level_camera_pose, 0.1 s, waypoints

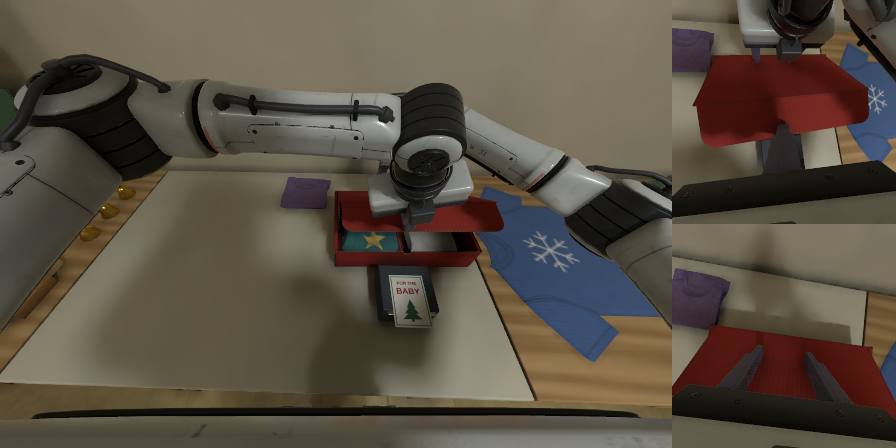R 163 418 487, 0 95 31, 100 0 -1, 76. L 145 340 288, 23 91 34, 97 -24 -2, 0. Base. Head 0 50. Camera 551, 0 77 64, 100 0 0
R541604372500595531600500499076 L536585322523591534597476498000 B500500500 E500500

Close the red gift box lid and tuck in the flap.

R541606372500595530600500499076 L536587321523591535597476498000
